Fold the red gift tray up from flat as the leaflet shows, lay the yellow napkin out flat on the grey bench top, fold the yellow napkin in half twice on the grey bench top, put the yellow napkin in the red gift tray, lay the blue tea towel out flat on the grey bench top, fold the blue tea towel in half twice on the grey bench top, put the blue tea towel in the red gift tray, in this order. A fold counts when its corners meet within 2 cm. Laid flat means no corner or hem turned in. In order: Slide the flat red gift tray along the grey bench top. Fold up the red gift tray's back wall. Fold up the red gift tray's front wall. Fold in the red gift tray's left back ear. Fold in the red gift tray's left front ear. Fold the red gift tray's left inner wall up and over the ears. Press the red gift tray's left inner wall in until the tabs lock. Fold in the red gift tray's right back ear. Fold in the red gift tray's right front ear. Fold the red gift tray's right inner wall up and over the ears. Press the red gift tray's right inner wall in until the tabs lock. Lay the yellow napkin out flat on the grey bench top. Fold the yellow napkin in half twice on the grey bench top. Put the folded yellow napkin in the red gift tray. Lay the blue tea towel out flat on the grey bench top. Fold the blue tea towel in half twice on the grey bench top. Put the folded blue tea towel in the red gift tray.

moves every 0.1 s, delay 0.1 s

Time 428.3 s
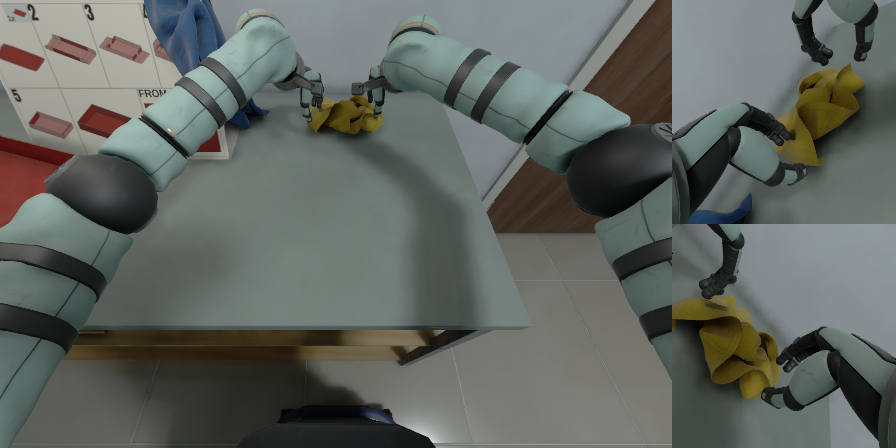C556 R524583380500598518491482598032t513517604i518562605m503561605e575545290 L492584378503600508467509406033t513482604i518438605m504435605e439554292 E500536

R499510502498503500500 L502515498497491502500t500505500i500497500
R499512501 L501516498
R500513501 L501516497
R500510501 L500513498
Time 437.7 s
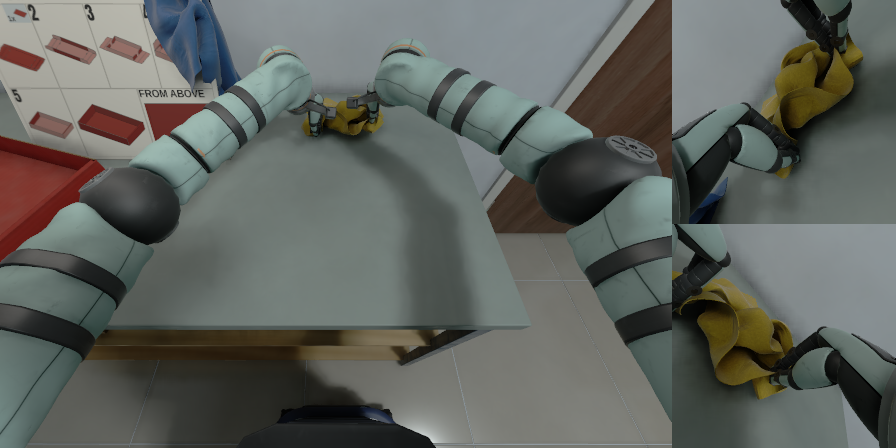C556 R524591382500599516494484599000t513537605i519541605m503538605e570548291 L493596378501600505476505403000t514467605i516462604m504462606e444558291 E500536

R502481491 L497482492
R502477489500499500500 L496478490i498516491
R504477487501497500500 L496477488502501499500
R504478485502496500500 L497478485503503498500
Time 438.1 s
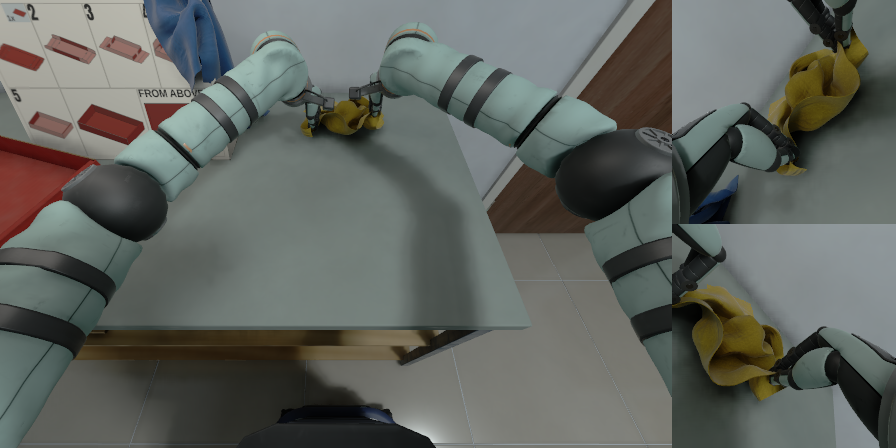C556 R525583379500599516492484598000t513537605i519541605m503538605e576545290 L491588376501600506476506403000t511462603i517464603m504464604e438557291 E500536

R505479485502496500500 L496479484504503499500
R505479484503495500500 L495478485504503499500
R505479483503495501500e519491495 L495478485504503498500
R505479482502495501500 L495480485503503498500
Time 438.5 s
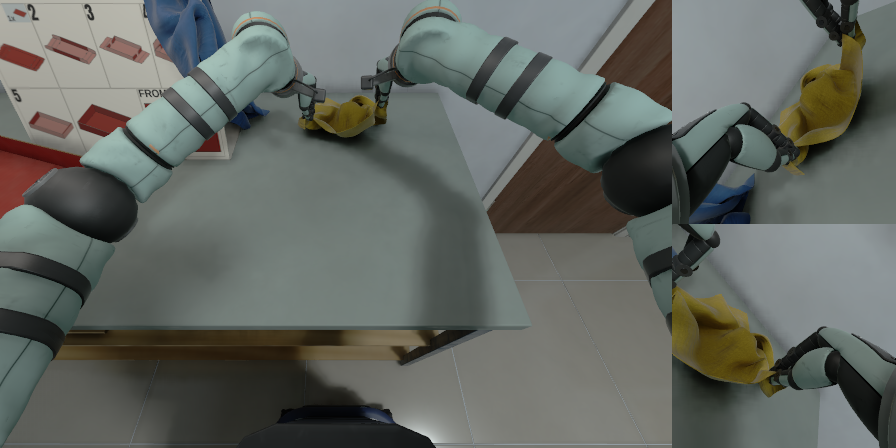C557 R527574373499598521486479597000t512537605i518541605m503538605e586541287 L490579370504599512472513405000t511462603i517464603m504464604e429557290 E500536

R505480483502495501500 L495480485503504499500
R505479483502495500500 L496478485504504499500
R505479483502495500500 L497478485504503499500
R504480485502495501500 L496480486503503499500
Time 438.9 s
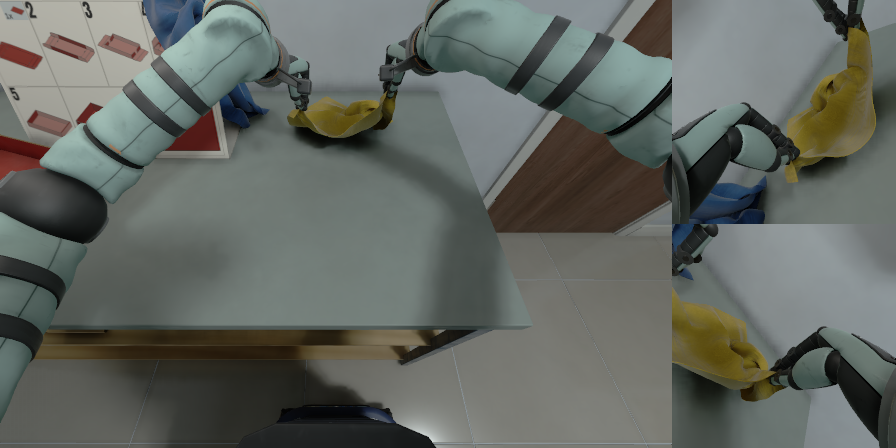C557 R529566366497597524480476595000t512537605i518541605m503538605e592537284 L488571364506598517468518407000t511462603i517464603m504464604e423556288 E500536

R503483488502496501500 L497484489503503499500
R502487491502497500500 L498488491502502499500
R501493495 L498493495
L499497498
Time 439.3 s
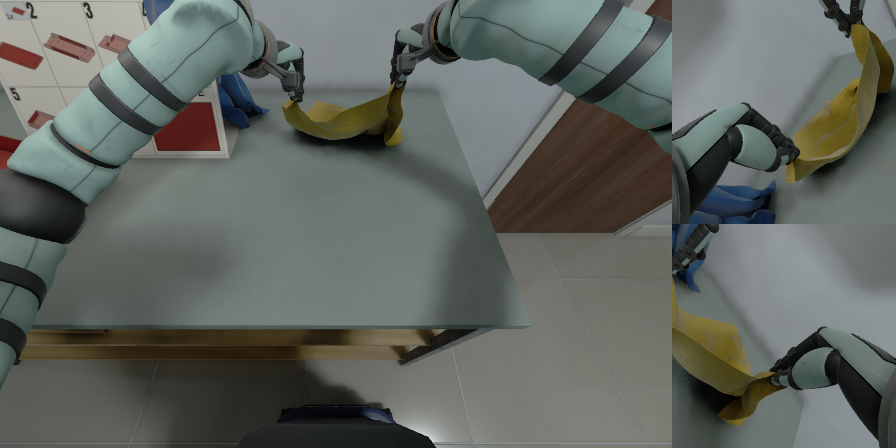C557 R530559361495596528474472592000t512537605i518541605m503539605e597535282 L487564359508597522465523409000t511462603i517464603m504464604e418555287 E500536

hold
hold
hold
R499498498
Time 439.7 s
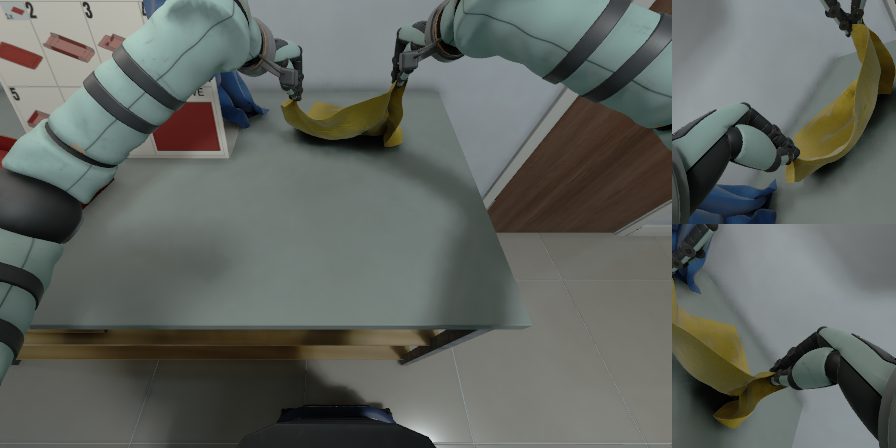C557 R530559361495596527474472592000t512537605i518541605m503539605e597535281 L487563359508597521465523409000t511462603i517464603m504464604e418554287 E500536

L500498499
L500498500
hold
hold
hold
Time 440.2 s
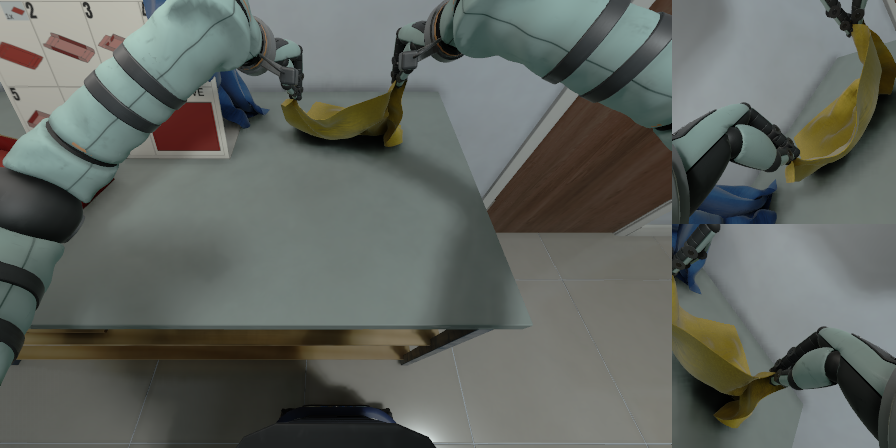C557 R530559361495596527474472592000t512537605i518541605m503539605e597535282 L487563360508597521465523409000t511462603i517464603m504464604e419554287 E500536

hold
L500499499
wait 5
R500495495 L498493495501500500500
R500491490 L497487490502500499500
R501487484502499501500 L495482485502499499500
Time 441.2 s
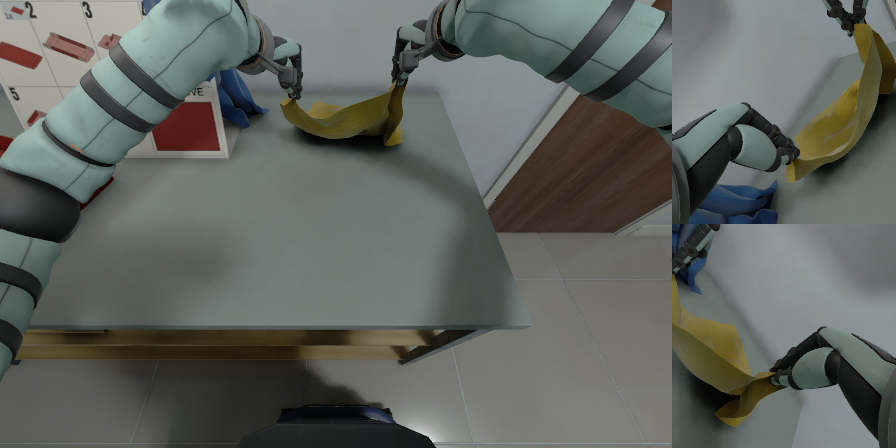C557 R530557359494596527474472592000t512537605i518541605m503539605e598534281 L486561358509597523465525410000t511462603i517464603m504464604e417554287 E500536

R501484481 L492478483502499499500
R501483479502499501500 L492476482503500499500
R501482479502499501500 L492476482503500499500
R501482480502499500500 L492476482502499499500
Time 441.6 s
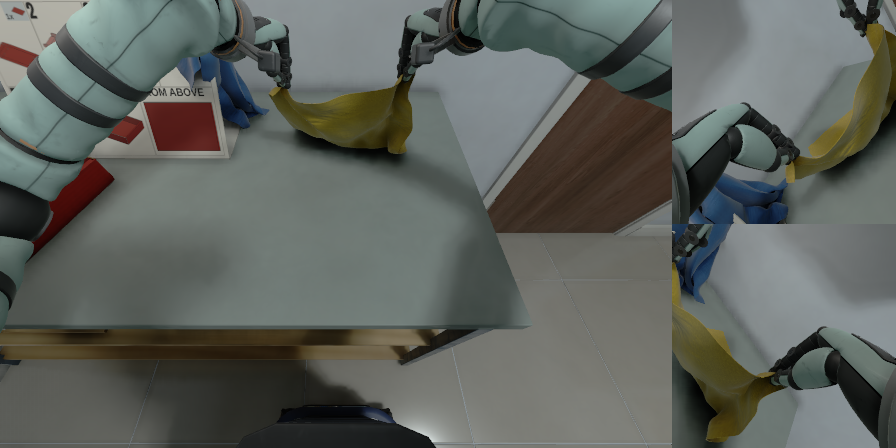C557 R531551351493595531473468591000t512537605i518541605m503539605e603531277 L483552351510596527466529411000t511462603i517464603m504464604e411550285 E500536

R500482481502499500500 L492476482502499499500
R501482481502499501500 L492476482503499499500
R501483480502499501500 L492476482503499499500
R501483480 L493476482502499499500
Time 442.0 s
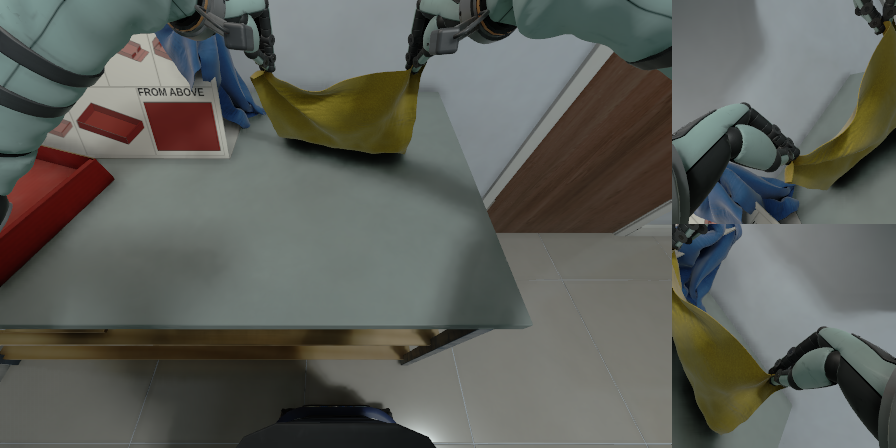C557 R531544343491594534472465589000t512537605i518541605m503539605e607527274 L479542344511594532468534411000t511462603i517464603m504464604e406545283 E500536

R500483481502499500500 L493477482502500499500
R499486483 L494481485502500500500
R500490488 L495487489501500500500
R500494494500500501500 L498493494
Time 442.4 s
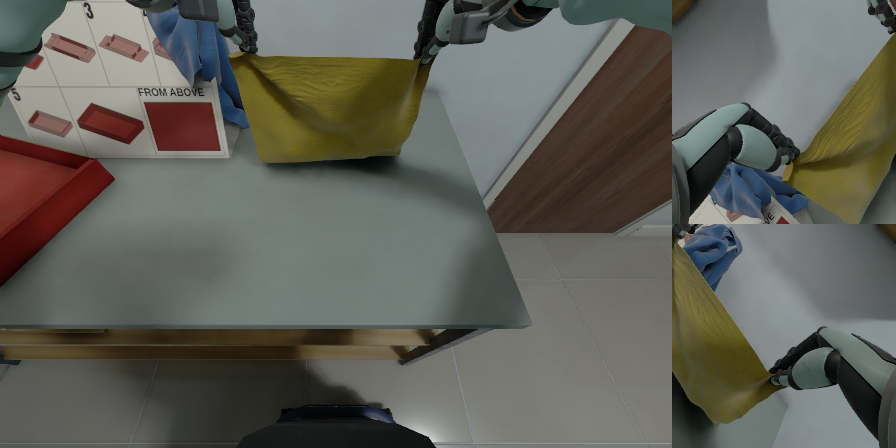C557 R531538337491593536472463588000t512537605i518541605m503538605e609524271 L477534338512593534469536412000t511462603i517464603m504464604e403541281 E500536

hold
L500498499
hold
hold
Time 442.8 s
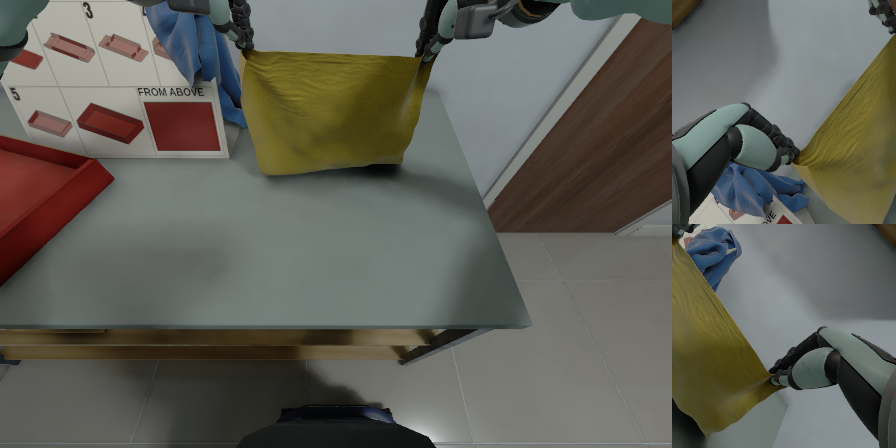C557 R531538336490593536472463589000t512537605i518541605m503538605e609524271 L477534337512593534469536412000t511462603i517464603m504464604e403540280 E500536

hold
hold
R500498499
hold
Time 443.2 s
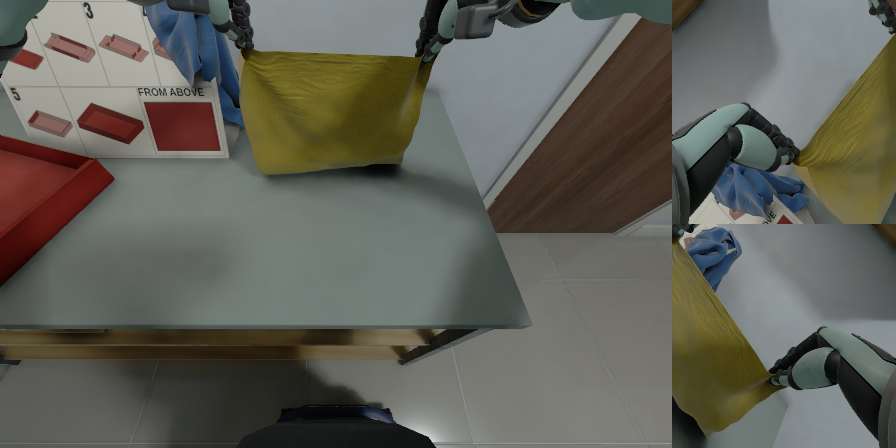C557 R531538336490593536472463589000t512537605i518541605m503538605e609524271 L477534337512593534469536412000t511462603i517464603m504464604e403540280 E500536

R499498499
hold
hold
hold
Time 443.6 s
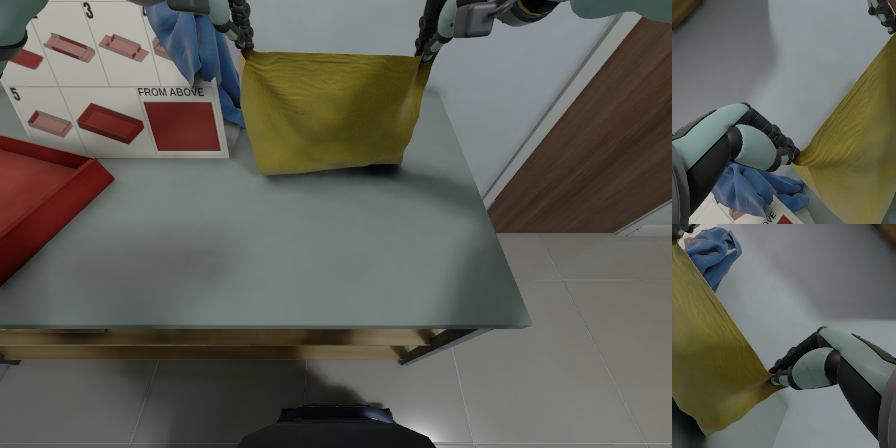C557 R531538336490593536472463589000t512537605i518541605m503538605e609524271 L477534337512593534469536412000t511462603i517464603m504464604e403540280 E500536

hold
R500495498 L500495498501499500500e499495498
R500487497501500500500e499493498 L500486497e498484494
R500478495e498487496 L500478496501500500500e499474491
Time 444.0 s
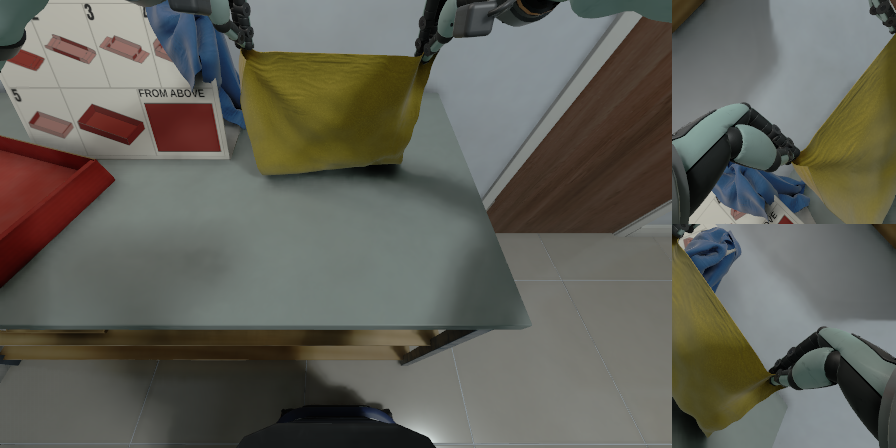C556 R531537337490593536472463588000t512537605i518541605m503538605e609524271 L477533338512593535469537412000t511462603i517464603m504464604e402538280 E500536

R500472495501500500500e496483496 L500472495e500470489
R500470497e495481496 L500470496e502469490
R500474499e495482496 L500474499e503473491
R500479500e495483496 L500479501e503477492
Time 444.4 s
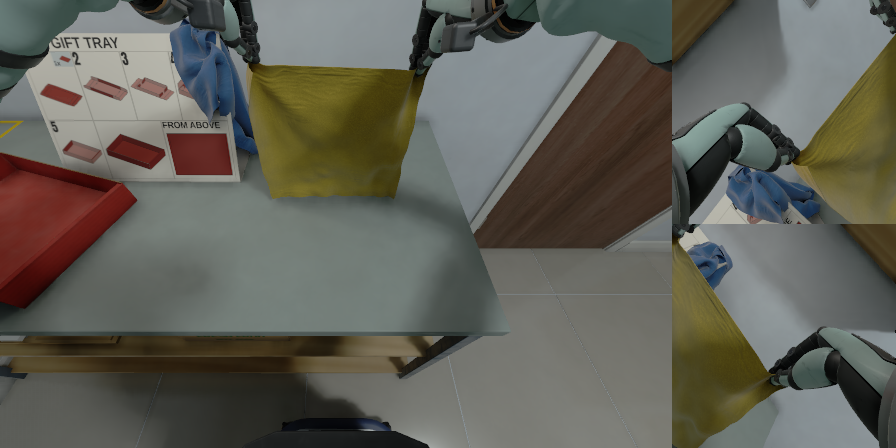C552 R531539344490592537472462588000t512537605i518541605m503538605e607529277 L477535345512593536469537413000t511462603i517464603m504464604e402538283 E500536

R500480501e496483496 L500480501e502478492
R500482500e496486496 L500482500e502481493
R500482500e496486497 L500482500e503481493
R500483500e495487497 L500483500e503481493
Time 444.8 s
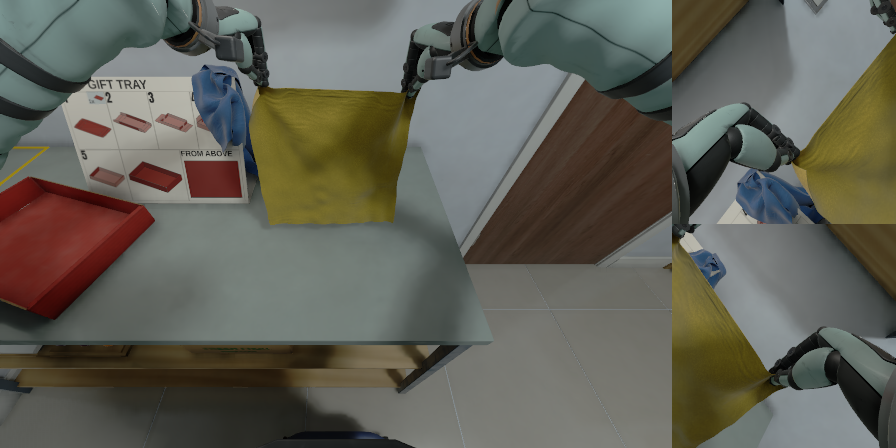C549 R531543351490593537472462588000t512537605i518541605m503538605e606534281 L477539352512593535469537413000t511462603i517464603m504464604e403540286 E500536

R500488500e495489497 L500488500e503484493
R500496501499500500500 L500495501499500500500
L500501501
hold
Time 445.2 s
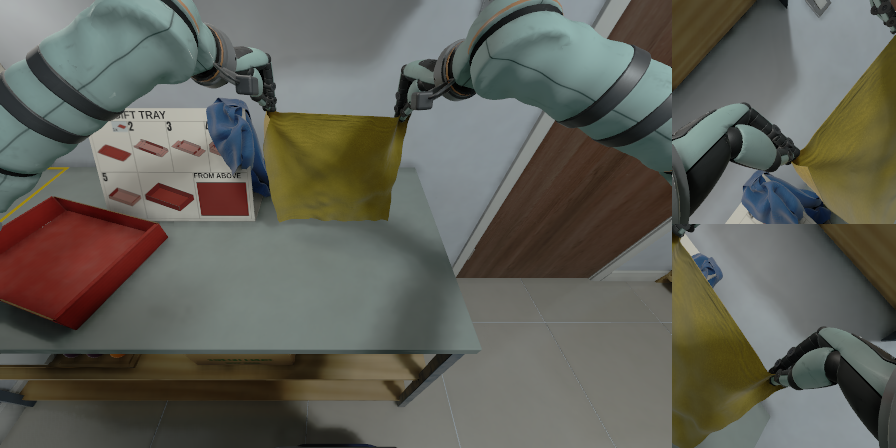C547 R531549356491593536472463589000t512537605i518541605m503538605e605539285 L477545358512593534469536412000t511462603i517464603m504464604e404544290 E500536

L500497500
hold
hold
R500497497
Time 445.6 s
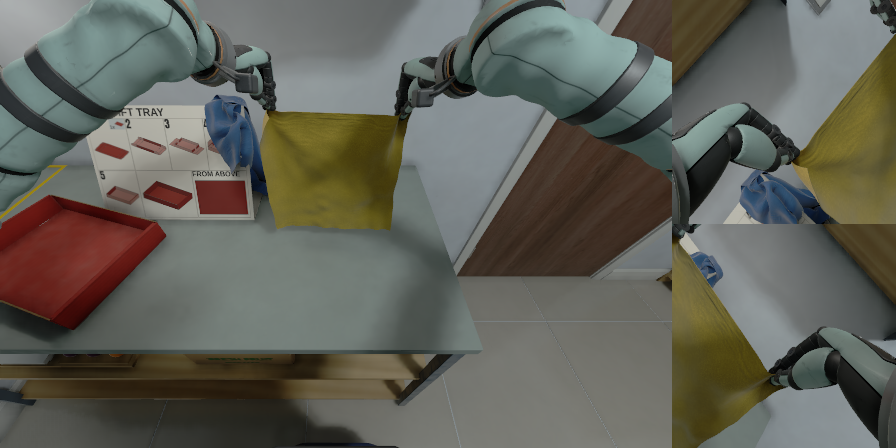C547 R531548356490593536472463589000t512537605i518541605m503538605e605538284 L477544357512593534469536412000t511462603i517464603m504464604e404543288 E500536

hold
hold
hold
hold
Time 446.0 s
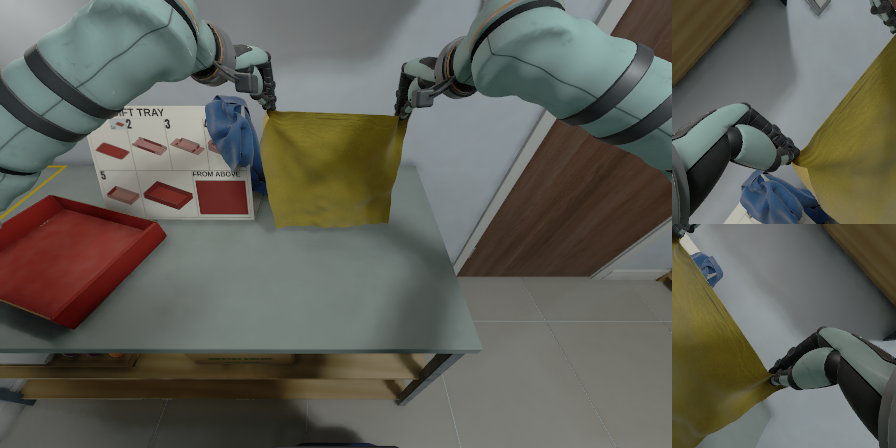C547 R531549356490593536472463589000t512537605i518541605m503538605e605538284 L477544357512593534469536412000t511462603i517464603m504464604e404543289 E500536

hold
hold
hold
hold
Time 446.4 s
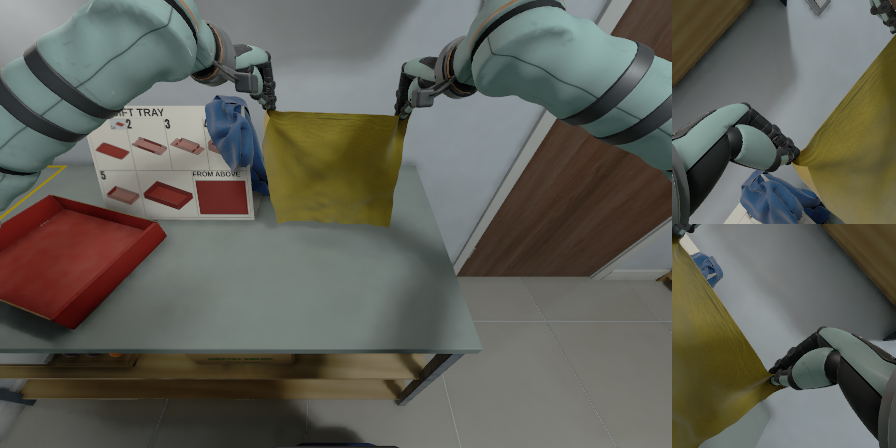C547 R531548356490593536472463589000t512537605i518541605m503538605e605538284 L477544357512593534469536412000t511462603i517464603m504464604e404543289 E500536

hold
hold
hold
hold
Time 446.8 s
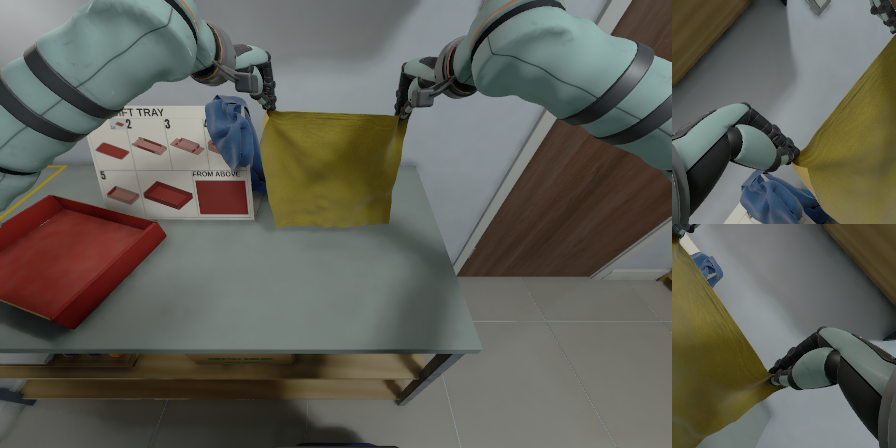C547 R531548356490593536472463589000t512537605i518541605m503538605e605538284 L477544357512593534469536412000t511462603i517464603m504464604e404543289 E500536

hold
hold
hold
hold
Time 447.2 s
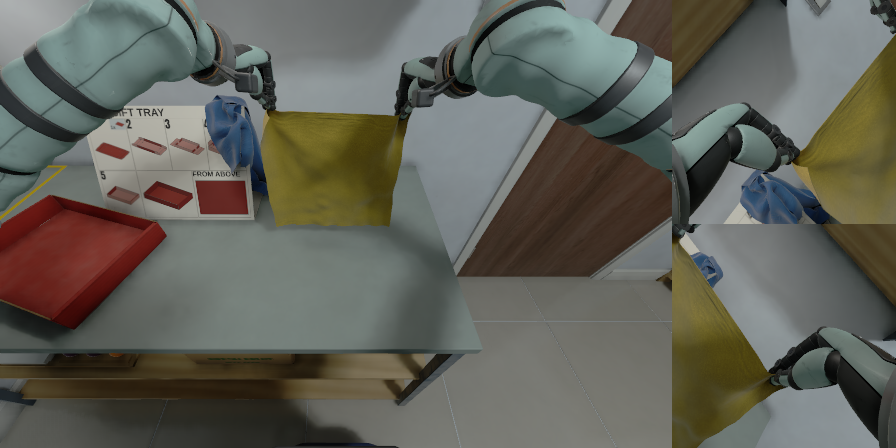C547 R531548356490593536472463589000t512537605i518541605m503538605e605538284 L477544357512593534469536412000t511462603i517464603m504464604e404543289 E500536

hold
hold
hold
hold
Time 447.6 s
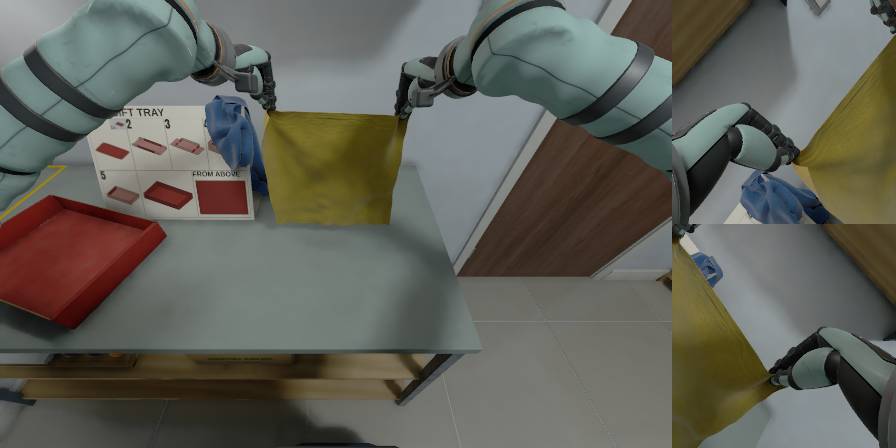C547 R531548356490593536472463589000t512537605i518541605m503538605e605538284 L477544357512593534469536412000t511462603i517464603m504464604e404543289 E500536

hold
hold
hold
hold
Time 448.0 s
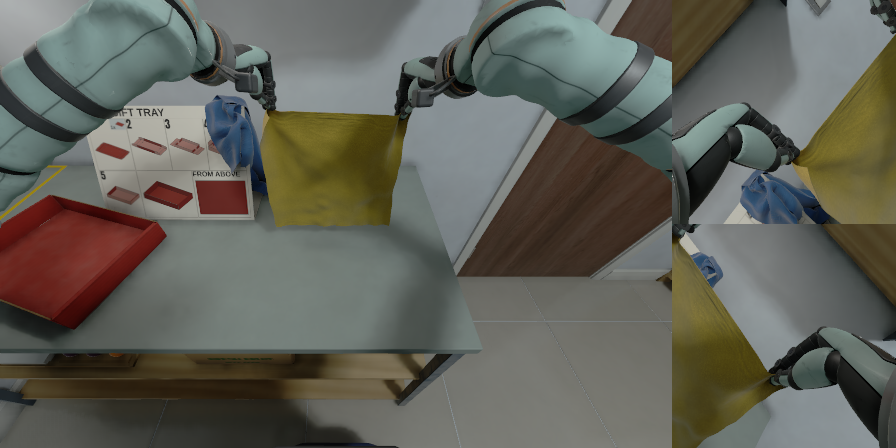C547 R531548356490593536472463589000t512537605i518541605m503538605e605538284 L477544357512593534469536412000t511462603i517464603m504464604e404543289 E500536

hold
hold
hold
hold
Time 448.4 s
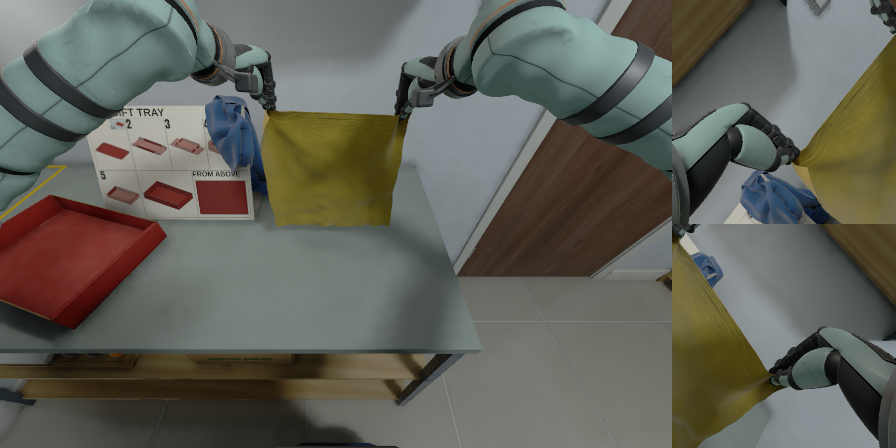C547 R531548356490593536472463589000t512537605i518541605m503538605e605538284 L477544357512593534469536412000t511462603i517464603m504464604e404543289 E500536

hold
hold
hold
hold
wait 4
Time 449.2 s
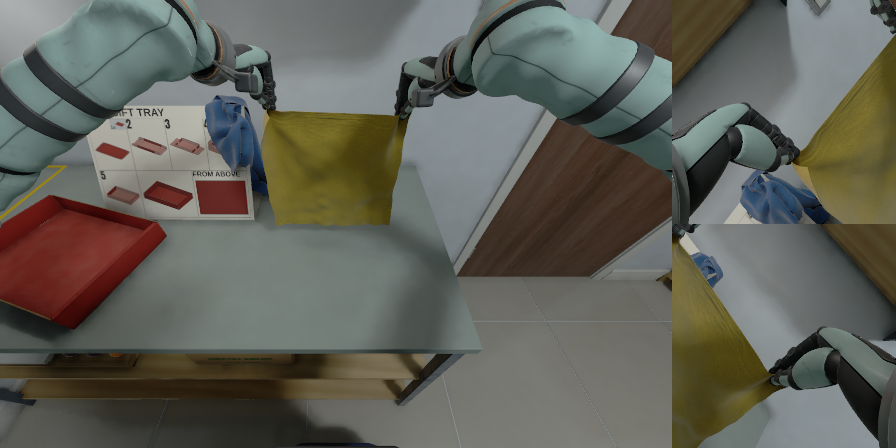C547 R531548356490593536472463589000t512537605i518541605m503538605e605538284 L477544357512593534469536412000t511462603i517464603m504464604e404543289 E500536

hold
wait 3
R500498505 L500498505
R501497513501500500500 L500498513501501500500
R501498521 L499498521
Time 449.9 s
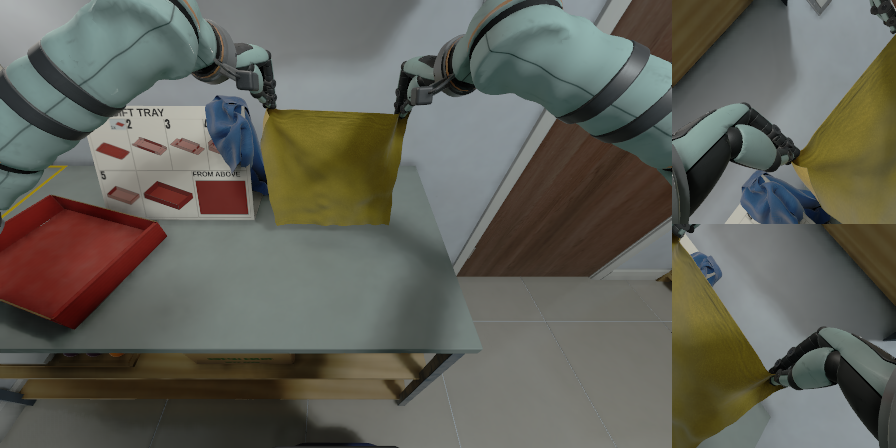C547 R531548358490593536472463588000t512537605i518541605m503538605e604538285 L477544359512593534469536412000t511462603i517464603m504464604e404543289 E500536

R501499527502500500500 L498498526502501499500
R501498529 L499499528503501499500
R501498528502500501500 L499500528502501500500
R501501522 L499501524502501500500
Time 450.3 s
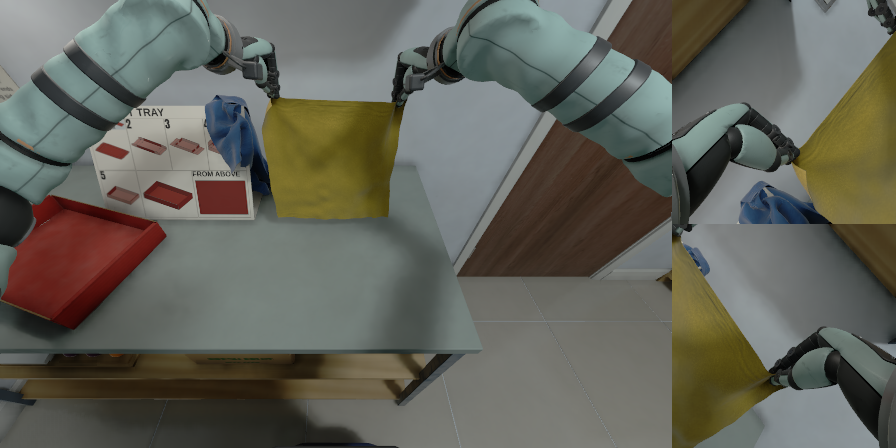C547 R532548372490592537472461588000t512537605i518541605m503538605e598540289 L477544373513592536467538414000t511462603i517464603m504464604e411545293 E500536

R501504515502500500500i497481490 L499504519502502500500
R501508507502500500500 L499508510
R501511500502500500500 L498511501500502500500
R501514492 L498515490499503500500
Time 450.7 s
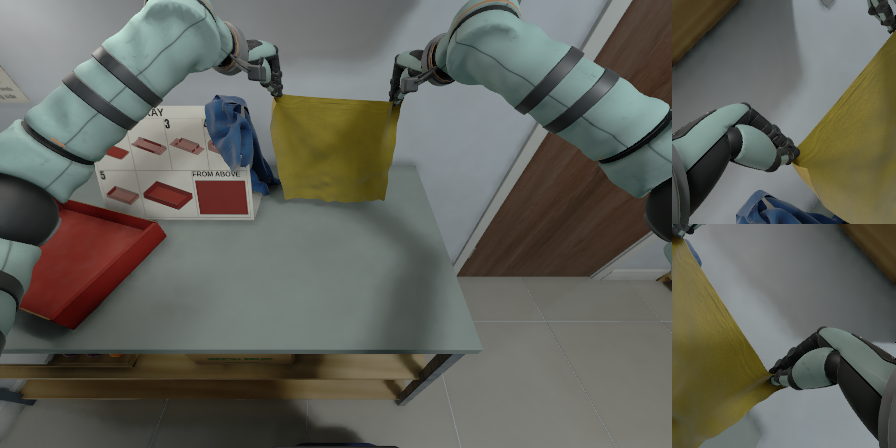C547 R532552376490591539472459587000t512537605i518541605m503538605e596543290 L476549378514592536465539415000t511462603i517464603m504464604e413548294 E500536

R501517486 L497519482499503501500
R501519481501500501500 L498521479499503501500
R501520478 L499521479498504501500
R501521477 L499522479497504501500
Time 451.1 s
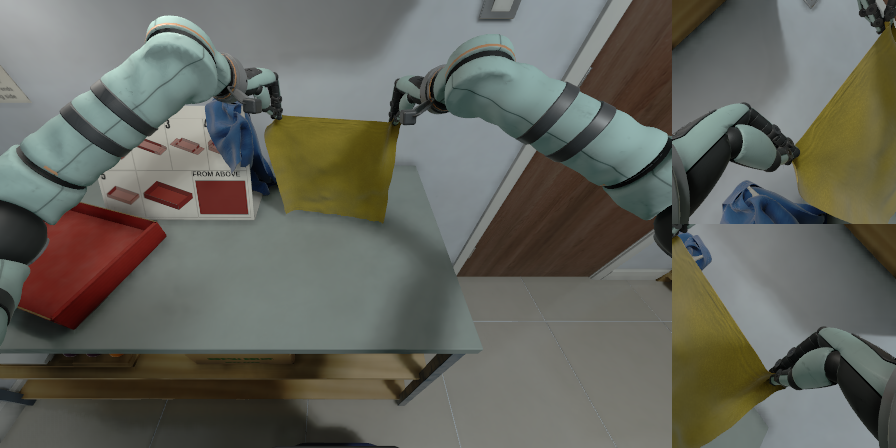C547 R532561369489591541473458586000t512537605i518541605m503538605e602548287 L476558370515593534460537416000t511461603i517464603m504464604e407553290 E500536

R501522478 L498522478497503501500
R501522478500499500500 L498521477497503501500
R500521478501499500500 L498521478497504501500
R500521477 L499520478497504502500
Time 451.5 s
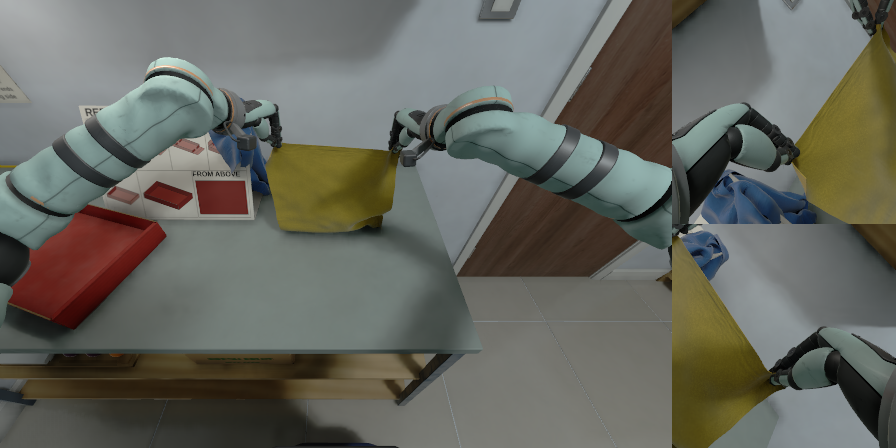C547 R532571360489590542472457586000t512537605i518541605m503538605e607554283 L475568361515594530455534417000t511461602i517464603m504464604e400558286 E500536

R500521477 L499519477498504502500
R501520476500500500500 L499519477498504502500
R501519475501499500500 L499520477497504502500
R500519476 L500520476497504502500
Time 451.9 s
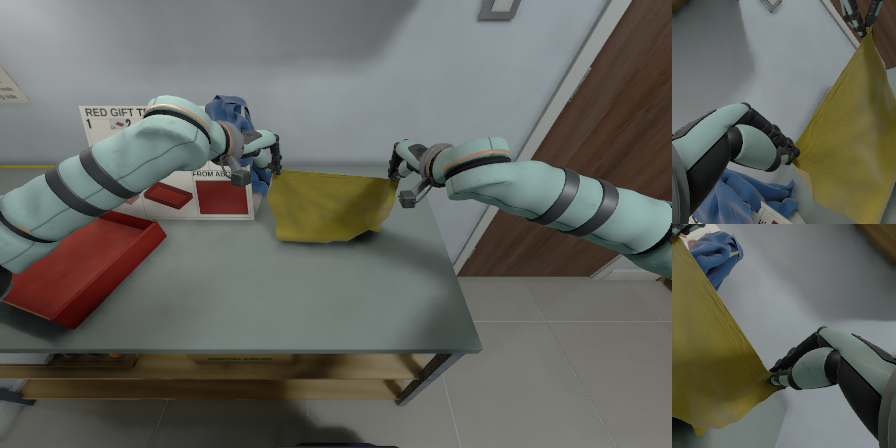C547 R532580350489590543472456585000t512537605i518541605m503538605e612560279 L475577351514595526449530419000t511461602i517464603m504464604e396562282 E500536

R500519476 L500520475497504502500
R500518476501500501500 L499519476497504501500
R500518476 L500519476498505501500
R501519476 L500520477498505502500
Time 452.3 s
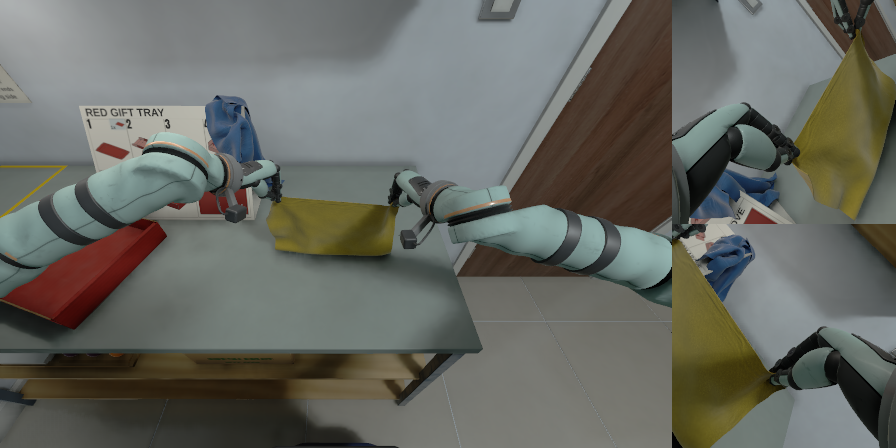C547 R532588341488589544472454585000t512537605i518541605m503538605e614565276 L475585342514596523444527421000t511461602i517464603m504464604e392565278 E500536

R502521476500499500500 L499520477497504502500
R501520476501499500500 L499520477497504502500
R500518477e504513490 L499520477497504502500
R499518478501499500500 L499520477497504502500
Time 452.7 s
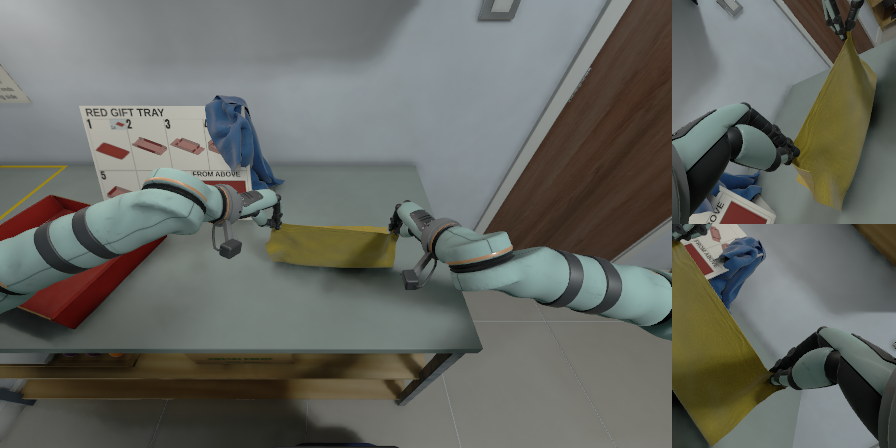C547 R532597331487589545471454584000t512537605i518541605m503538605e617572271 L475595333513597519438523424000t511461602i517464603m504464604e389568274 E500536

R499519478 L500519477498504502500
R500520477 L500520477498504502500
R501520477501500500500 L499522476497504502500
R502520476e504514485 L498522476497504502500
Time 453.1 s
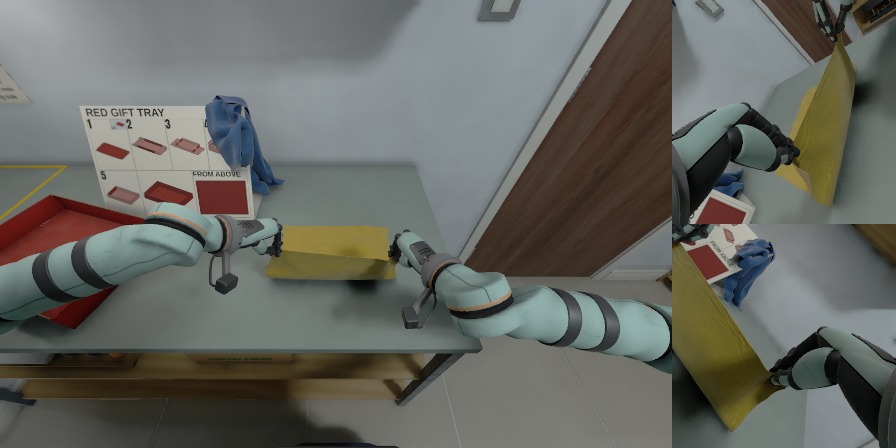C547 R532608320487588546471452583000t513536605i518542605m503537605e618581264 L474606321511598514433518428000t511461602i517464603m504464604e385573268 E500536

R502520477501499501500 L498521477498504502500
R501519477 L499520477498504502500
R500519476501500500500 L500520476498504502500
R500520476501500500500 L500520477498504502500
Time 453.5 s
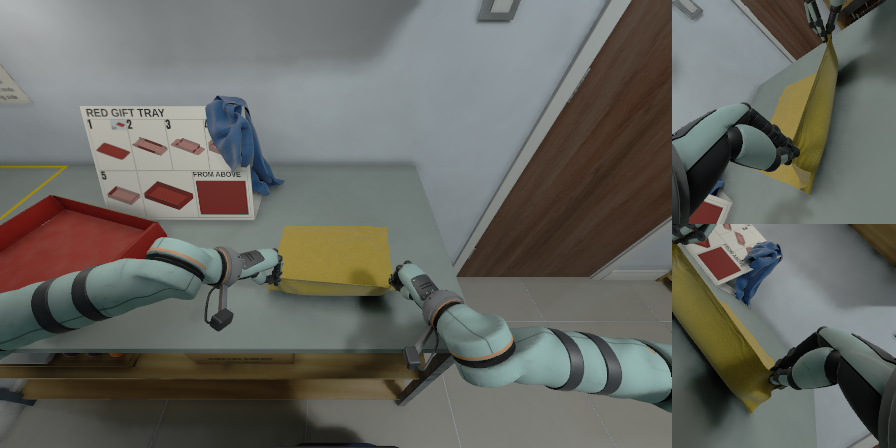C547 R532617310486587547471451582000t513537605i518542606m503536604e620588256 L474615311509599511428514432000t511460602i517464603m504464604e383577263 E500536

R500521478501499500500e501512484 L500519478497504501500
R500517482 L500515481498504501500
R500511487 L500510486499503501500
R500505493 L500505493499501501500
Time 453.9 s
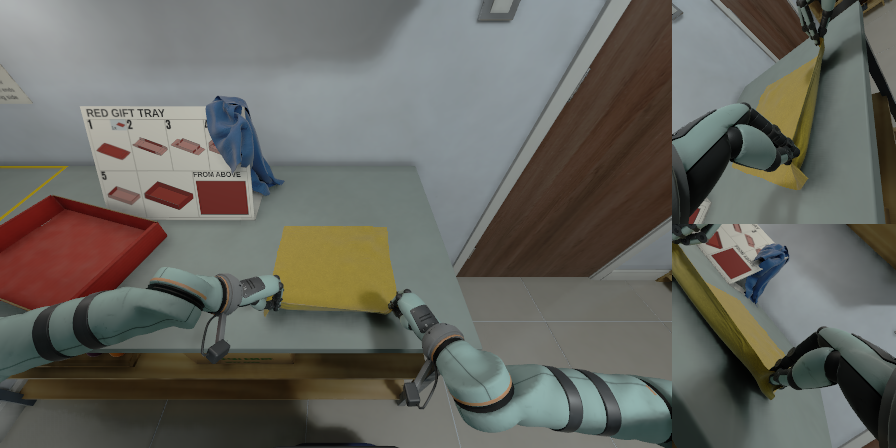C547 R532624304486587548470450582000t513537605i518542606m503536604e620592251 L474622304508599508425511435000t511460602i517464603m504464604e382579260 E500536

hold
hold
hold
hold
hold
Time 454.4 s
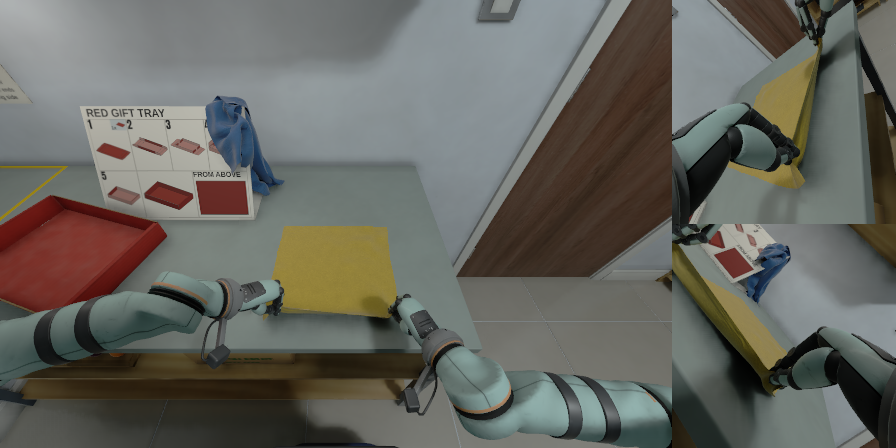C547 R532625303486587547470450582000t513537605i518542606m503536604e620593250 L474623303508599507424510436000t511460602i517464603m504464604e382580259 E500536

R500500497500497500500 L500500497
R500501496499493500500 L500501495500501500500
R501502495498489499500 L500502493
R501503493498487498500 L500504491500501500500
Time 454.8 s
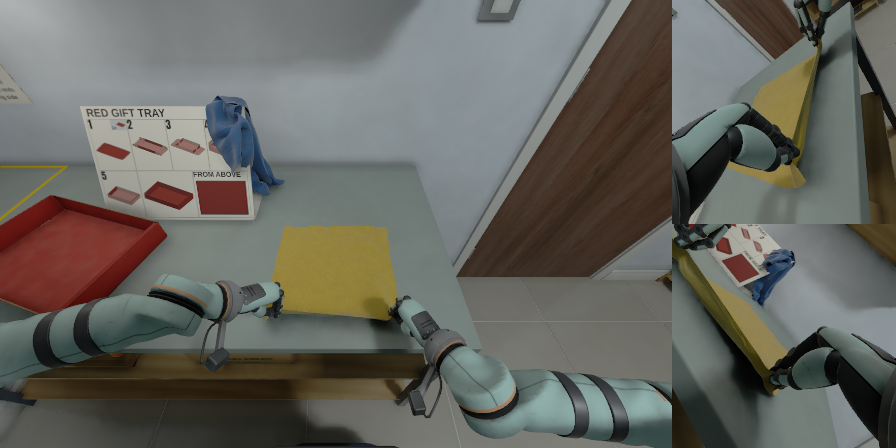C547 R532626301482588545462452579000t513537605i518542606m503536604e622588250 L474624302508599507424510436000t511460602i517464603m504464604e382581258 E500536

R501504492497485498500e511474507 L500505491
R500503493497485499500 L500505491500501500500
R501503493497485499500 L500505491500501500500
R501503493497485498500 L500505491500501500500
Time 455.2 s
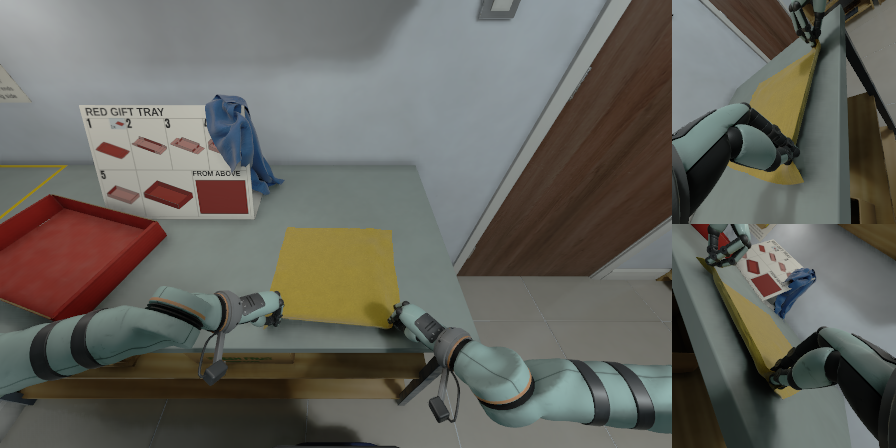C547 R532628297475590537445456571000t513537605i518542606m503536604e627578251 L474627298508599507423510437000t511460602i517464603m504464604e382582256 E500536

R501502494497488498500 L500504492500501500500
R501501496498491499500 L500502495
R500500497 L500500497
R500499499499498500500
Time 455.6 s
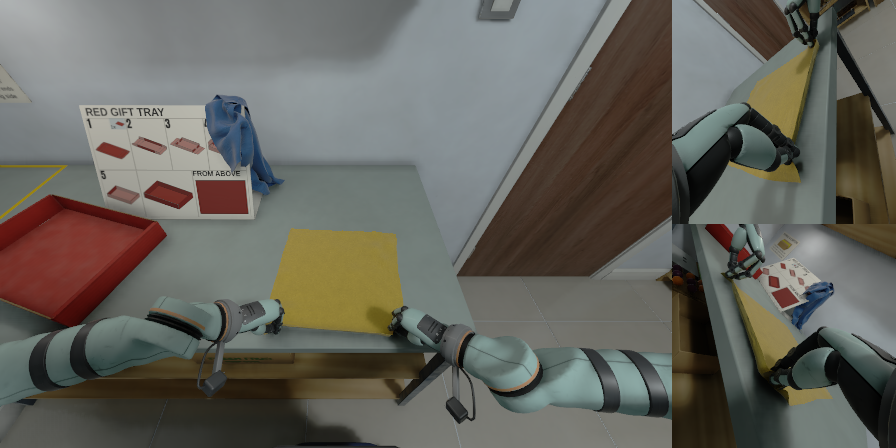C547 R532629296473591531435459564000t513537605i518543606m503536604e628573253 L474628295508599507422510438000t511460602i517464603m504464604e381584254 E500536

hold
hold
Rt503527486m501493496 Lt504481490i498513492m501506496
Rt502517492i498489495m501501499 Lt503490495i499505497m500499499
Rt500495498i500508500m500511500 Lt502509501i501487502m499487502
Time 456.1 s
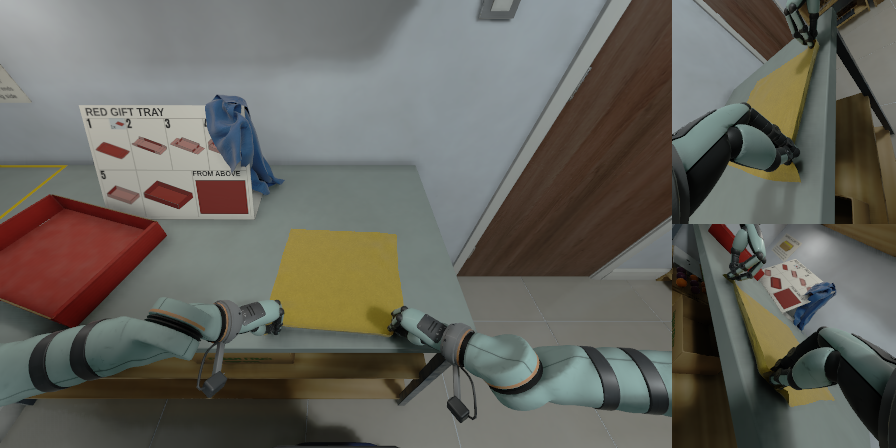C547 R532630296472591530435459564000t514537605i517544606m504537605e628573253 L474628295508599507422510438000t510460602i517464603m503464604e381583254 E500536

Rt499480500i501517500m500525501 Lt502524503i501478503m499478502
Rt499476500i502518500m500525502 Lt502527503i501479502m499477502
Rt498479500i501515499m500519500 Lt502528502i500482501m501480501
Rt499491500i500507499m500507500 Lt500511500m501489500
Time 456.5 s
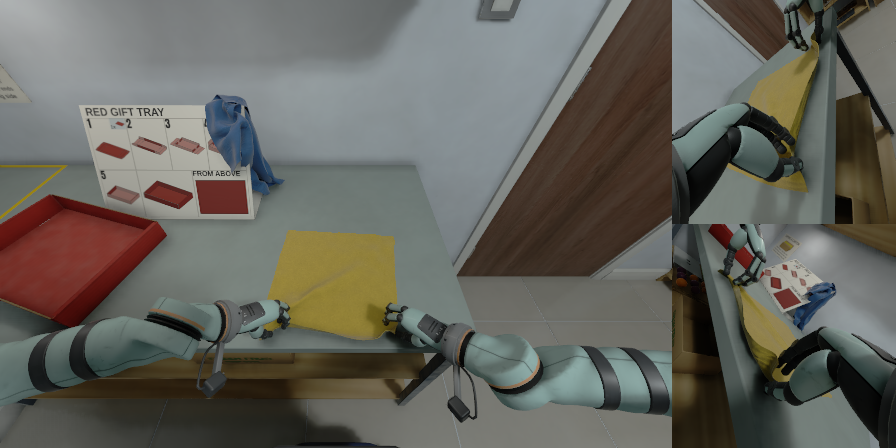C547 R532629296472591530435459564027t513520605i518560606m504560606e628573253 L474628295508599507422510438023t513480605i518444606m503444605e381583254 E500536

Lt500503500m501495500
hold
Rt500499500i500499500 Lt500498500
hold
hold
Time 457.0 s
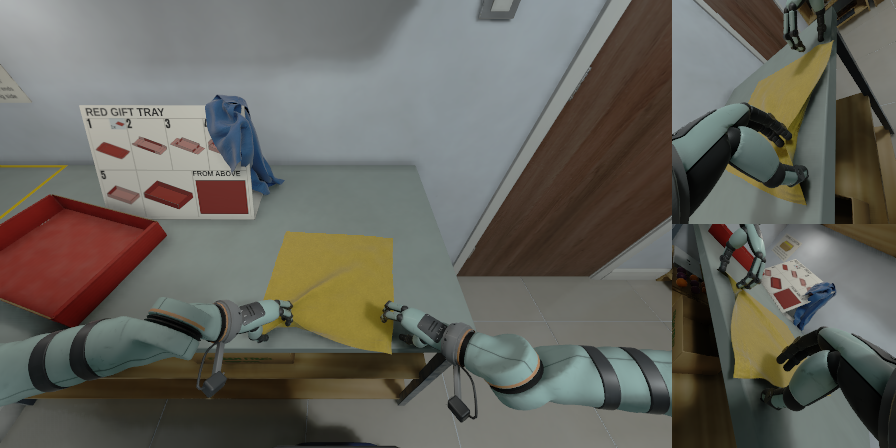C547 R532629296472591530435459564035t513516604i518563605m504564606e628573253 L474628295508599507422510438036t513485604i518437606m504437605e381583254 E500536

R500499499
R502495498499500499500t500498500 L498495500
R503491497497500497500 L497491500
R505486498496499495500t500499500 L495487499500500501500
R507483500495498494500t500501500 L493485499
